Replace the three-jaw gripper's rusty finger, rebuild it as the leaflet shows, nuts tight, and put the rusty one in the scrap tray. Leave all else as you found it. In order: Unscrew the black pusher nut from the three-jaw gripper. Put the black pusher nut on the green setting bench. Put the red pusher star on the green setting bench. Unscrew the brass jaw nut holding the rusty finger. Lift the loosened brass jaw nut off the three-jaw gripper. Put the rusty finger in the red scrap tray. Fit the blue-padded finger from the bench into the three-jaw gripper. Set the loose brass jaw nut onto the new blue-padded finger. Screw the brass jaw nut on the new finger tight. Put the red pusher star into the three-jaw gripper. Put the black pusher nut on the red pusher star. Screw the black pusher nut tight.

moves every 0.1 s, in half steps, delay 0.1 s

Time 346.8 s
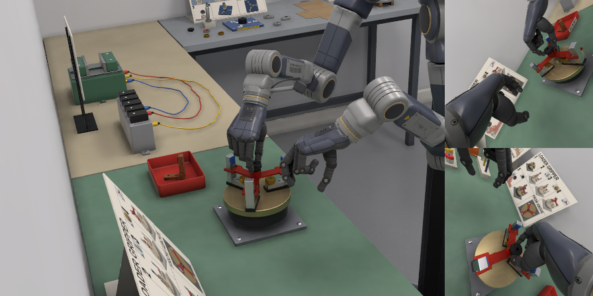C526 R506668567500600500453500411015t514526624i516567626m506545570r490541562l479541556e554651648 L532659525477597489595520477046t515484625i524423625m506423625r490460566l479461559e618662553

Rt499496500i502503500
Rt492499500i508501500
Rt485504500i514497500
Rt483508500i515493500
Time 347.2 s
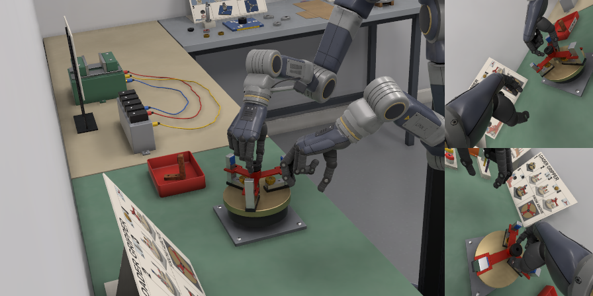C526 R506668566500600500453500411021t513521624i518571626m506545570r490541562l479541556e554651648 L532659525477597489595520477046t515484625i524423625m506423625r490460566l479461559e618662553

Rt489509499i510492499
Rt498509499i502491499
Rt506510499i496490498
Rt508510499i493490498
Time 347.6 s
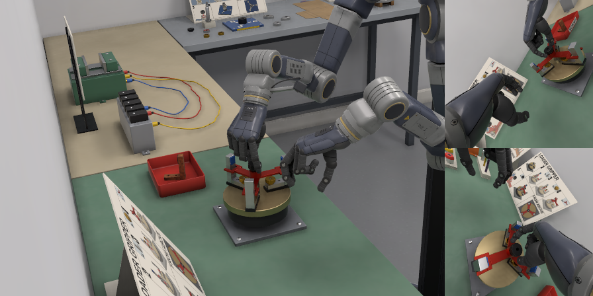C526 R506668566500600500453500412008t497531624i532562625m506545570r490541562l479541556e554651648 L532659525477597489595520477046t515484625i524423625m506423625r490460566l479461559e618662553

Rt509506500i495493498
Ri495494498
Rt510505499i495494497
Rt511505499i493494497
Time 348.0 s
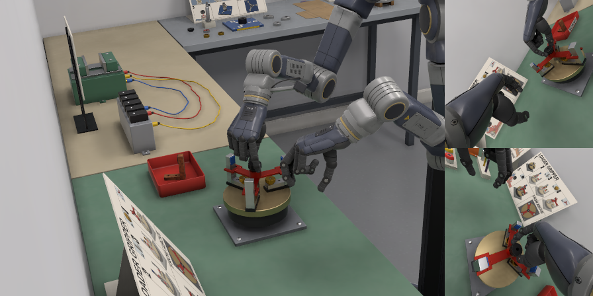C526 R506668566500600500453500412005t500532624i530560626m506545570r490541562l479541556e554651648 L532659525477597489595520477046t515484625i524423625m506423625r490460566l479461559e618662553

Rt512505498i492494497
Rt512506498i492494497
Rt512508498i493493498
Rt511509498i494491498
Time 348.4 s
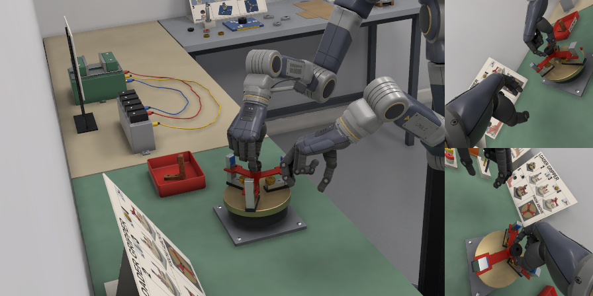C526 R506668566500600500453500411013t507527624i522565625m506545570r490541562l479541556e554651648 L532659525477597489595520477046t515484625i524423625m506423625r490460566l479461559e618662553

Rt509510498
Rt504499500i497501500
Rt501496500i499504500
Rt500496500i500504500
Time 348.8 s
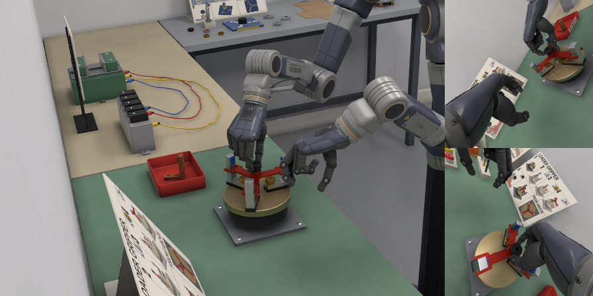C526 R506668567500600500453500411015t515526624i515567626m506545570r490541562l479541556e554651648 L532659525477597489595520477046t515484625i524423625m506423625r490460566l479461559e618662553

Rt495497500i506502500
Rt488501500i512499500
Rt484506499i516494499
Rt486508499i513493499
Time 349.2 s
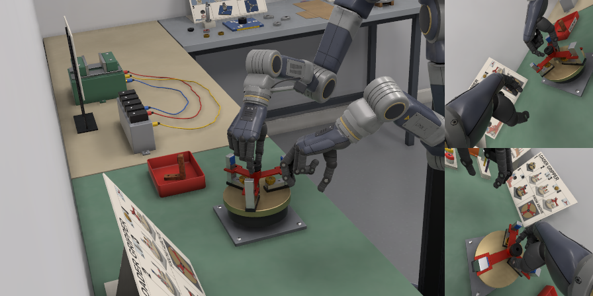C526 R506668566500600500453500411021t510522625i521570626m506545570r490541562l479541556e554651648 L532659525477597489595520477046t515484625i524423625m506423625r490460566l479461559e618662553

Rt494509499i505492499
Rt503510500i498491499
Rt508511500i494489498
Rt509507500
